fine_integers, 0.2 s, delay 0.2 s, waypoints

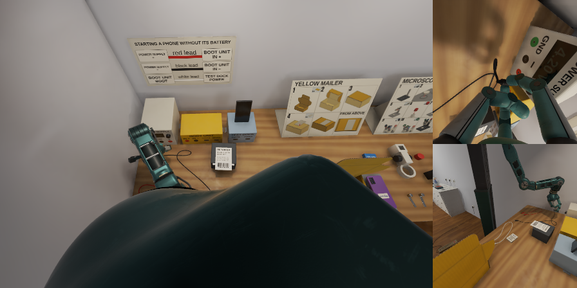R 522 -106 92, 29 -40 -87, 52 -70 49, 19, tips 0 29 103, 11 6 150, -11 6 151. Base. Head -42 62. Camera 78 -43 861, 35 -31 -88, -67 -74 0
52211,-10559,9184,25111,8253,2182,1887,0,2873,10347,1057,610,15041,-1063,614,15095,0,0,0,-7316,10809

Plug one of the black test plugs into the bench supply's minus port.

55167,-10656,9149,24161,11092,2930,493,0,2873,10345,-30,18,14384,-3,-63,14483,25,0,2,-7290,10807
